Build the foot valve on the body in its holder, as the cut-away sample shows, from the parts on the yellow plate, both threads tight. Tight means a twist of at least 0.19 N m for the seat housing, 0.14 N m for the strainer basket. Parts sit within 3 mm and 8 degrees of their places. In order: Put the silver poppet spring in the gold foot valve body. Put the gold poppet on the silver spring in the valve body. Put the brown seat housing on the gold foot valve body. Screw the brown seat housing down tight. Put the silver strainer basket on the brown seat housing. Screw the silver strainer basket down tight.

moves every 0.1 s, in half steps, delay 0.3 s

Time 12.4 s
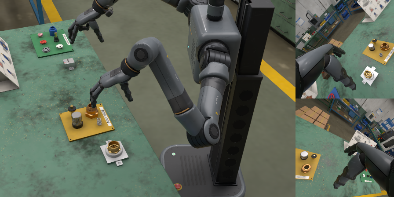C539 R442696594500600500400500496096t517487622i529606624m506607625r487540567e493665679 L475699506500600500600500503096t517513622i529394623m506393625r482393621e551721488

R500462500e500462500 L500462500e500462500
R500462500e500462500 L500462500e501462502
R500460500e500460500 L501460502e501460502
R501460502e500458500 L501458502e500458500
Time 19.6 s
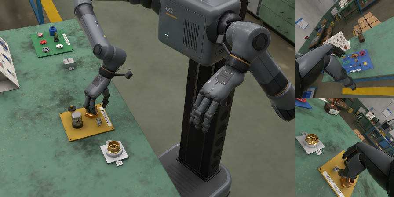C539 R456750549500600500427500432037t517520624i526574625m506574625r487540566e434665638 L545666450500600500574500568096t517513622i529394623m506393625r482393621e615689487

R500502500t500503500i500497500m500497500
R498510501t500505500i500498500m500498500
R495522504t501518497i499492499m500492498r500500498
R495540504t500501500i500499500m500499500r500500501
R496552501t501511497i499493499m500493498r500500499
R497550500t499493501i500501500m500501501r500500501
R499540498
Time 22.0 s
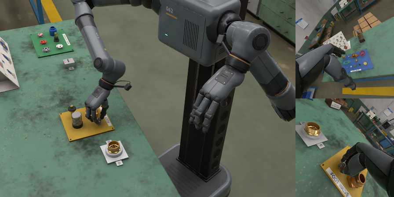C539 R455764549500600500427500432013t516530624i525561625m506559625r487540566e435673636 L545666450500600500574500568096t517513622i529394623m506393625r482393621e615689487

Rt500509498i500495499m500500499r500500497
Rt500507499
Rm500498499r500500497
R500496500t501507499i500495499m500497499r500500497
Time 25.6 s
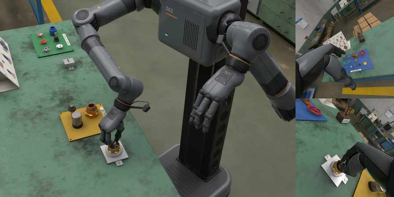C539 R473758510500600500427500432010t516532623i525560625m506557624r486542556e442681598 L545666450500600500574500568096t517513622i529394623m506393625r482393621e615689487

R500500503500498500500t500505499i500496499m500499500
R500500503500496500500t499500500i500499500m500499500
R500500500500496500500t500499500i500501500m500501500
R500500500500496500500t500499500i500502500m500502500
R500500500500496500500t501498500i500503500m500503500
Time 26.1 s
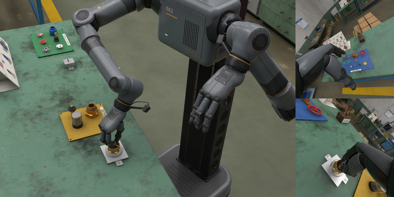C539 R473758511500600499427500431011t516531623i525560625m506557625r486542556e442681598 L545666450500600500574500568096t517513622i529394623m506393625r482393621e615689487

R500496500500494500500t500497500i500503500m500503500
R500480500t500492500i501509500m500511500r500499504
R500462503t500488500i501513500m500516500r500498506
R491454509t501484500i502516500m500519500r500498508
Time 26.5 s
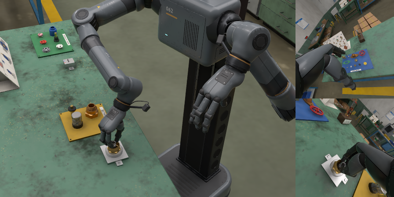C539 R473758511500600500430500429015t516529624i525563625m506560625r486542556e442680599 L545666450500600500574500568096t517513622i529394623m506393625r482393621e615689487

R483460517t501489500i501512500m500513500
R467472536500502500500m500507500r500500504
R453484554
R440492570500502500500r500500502
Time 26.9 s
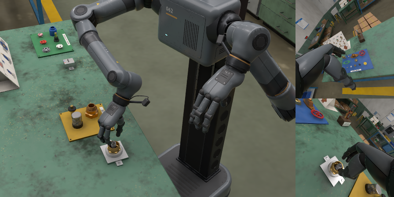C539 R472751512500600499431500428046t517515624i526578625m506578625r487540563e439675602 L545666449500600500574500568096t517513622i529394623m506393625r482393621e615689487

R432494581502502499500
R426496585502504499500
R423496585
R421496586500502500500
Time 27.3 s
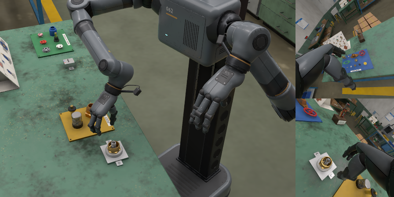C539 R459747526500600499429500429054t517511624i527582625m506582625r487540567e434669618 L545666450500600500574500568096t517513622i529394623m506393625r482393621e615689487

R423498585500502500500
R423500585500504500500
R424502579
R436506566
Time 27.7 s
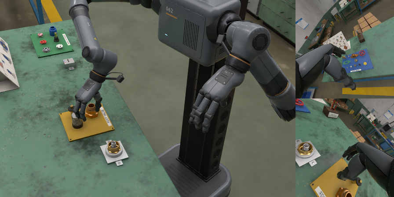C539 R445747543500600499428500430054t517511624i527582625m506582625r487540567e435661640 L545666450500600500574500568096t517513622i529394623m506393625r482393621e615689487

R452510547
R473514527
R488514511
R496510501
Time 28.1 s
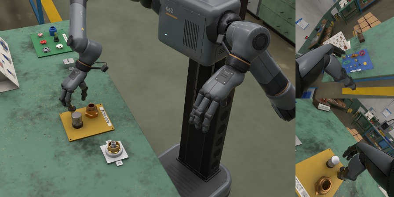C539 R430747558500600499427499431054t517511624i527582625m506582625r487540567e439655654 L545666450500600500574500568096t517513622i529394623m506393625r482393621e615689487

R497504500
hold
hold
hold
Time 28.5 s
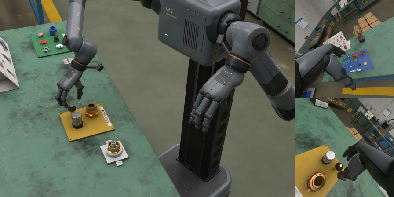C539 R427750560500600499427500431054t517511624i527582625m506582625r487540567e439656654 L545666450500600500574500568096t517513622i529394623m506393625r482393621e615689487

R499512498t500501500
R496526498t500505500i500498500m500498500r500500499
R497538500t500502500r500501500
R499540498t500502500i500499500m500499500r500501500
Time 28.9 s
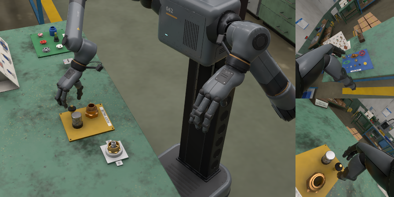C539 R427751560500600499427500431054t517512624i527582625m506582625r487540567e439656654 L545666450500600500574500568096t517513622i529394623m506393625r482393621e615689487

R500530500t500505499i500497499m500497499r500500499
R500518500t500501500i500499500m500499500r500499500
R500508500t500504500i500497500m500497500r500499499
Rt500499500i500499500m500499500r500500501
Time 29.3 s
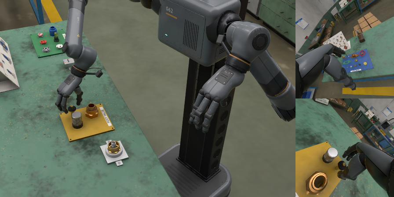C539 R427758560500600499427500431048t517515624i527580625m506580624r487541566e438661652 L545666450500600500574500568096t517513622i529394623m506393625r482393621e615689487

R500502500t500499500
hold
R500500500
hold
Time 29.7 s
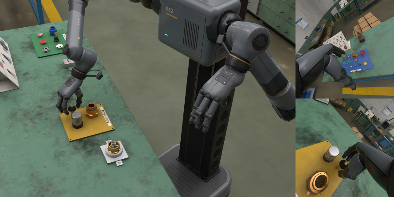C539 R427760560500600499427500431044t517517623i526577625m506577624r487540567e438661651 L545666450500600500574500568096t517513622i529394623m506393625r482393621e615689487

Rt500502500i500498500m500498500
Rt500505500i500495500m500496500
hold
Rt500504500i500496500m500496500
Rt500504500i500496500m500496500
Ri500496500m500496500
Rt500504500i500496500m500496500
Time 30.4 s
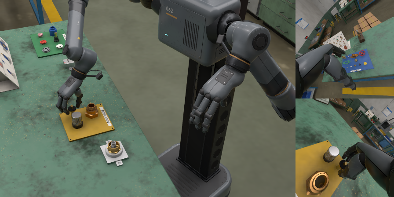C539 R427760560500600499427500431036t517520623i526573624m506573624r487540567e438661651 L545666450500600500574500568096t517513622i529394623m506393625r482393621e615689487

Rt500504500i500496500m500496500
Rt500499500i500501500m500496500
Rt500501500i500499500m500501500
Rt501511498i500495499m500497499r500500498
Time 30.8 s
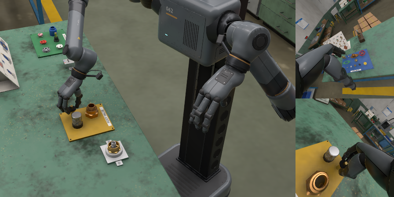C539 R427760560500600499427500431030t517523624i526569625m506569624r487540567e438661651 L545666450500600500574500568096t517513622i529394623m506393625r482393621e615689487

Rt502519495i499491498m500494497r500500497
Rt501516496i499493498m500494498
R500498500t501516496i499491498m500493498r500500497
R500492500t501516496r500500497
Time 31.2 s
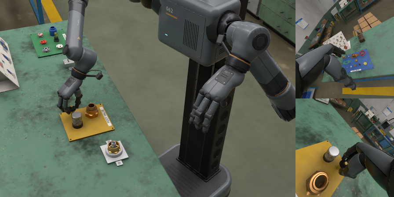C539 R427760560500600499427500431027t517525623i525569625m506568624r487541565e438661651 L545666450500600500574500568096t517513622i529394623m506393625r482393621e615689487

R500482500t502517496m500492498r500500497
R500466500t502517495m500492497r500500497
R501452502i499490497r500500497
R504444499t503519494i499489497m500491496
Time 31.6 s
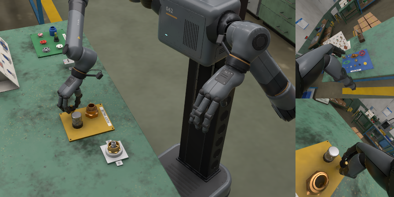C539 R427757560500600499427500431026t516526623i525569625m506568624r487541561e438661652 L545666450500600500574500568096t517513622i529394623m506393625r482393621e615689487

R505442496t503521494i499488497m500490496r500501498
R512448486t503523493m500490496r500501498
R522462476
R536478462r500501499
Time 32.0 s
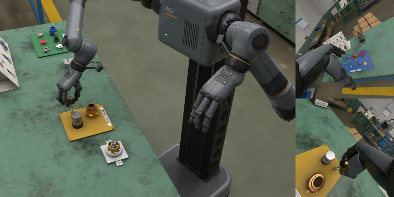C539 R427745559500600499427499432026t517526623i525568624m506567624r487541558e440655655 L545666450500600500574500568096t517513622i529394623m506393625r482393621e615689487

R549488445e480516448
R563494430e475522424
R573494420
R580492416
